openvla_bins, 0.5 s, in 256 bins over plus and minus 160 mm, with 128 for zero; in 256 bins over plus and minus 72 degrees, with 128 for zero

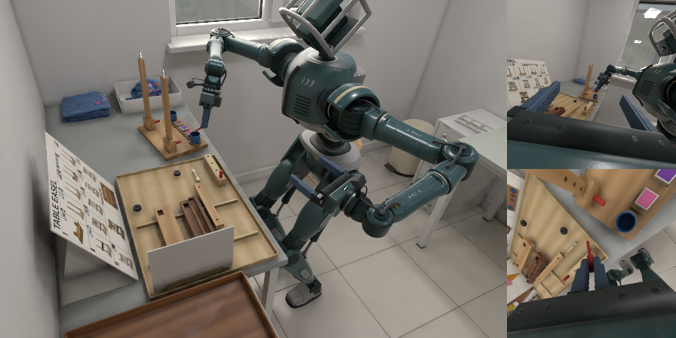R -185 -168 1398, -21 94 28, 9 -26 96, 10. L 143 4 950, -70 -57 44, 70 -40 59, 110. Base. Camera 876, 6 -79 -61

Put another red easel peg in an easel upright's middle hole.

109 106 152 134 103 135 0 128 128 128 128 128 128 255 128 128 128
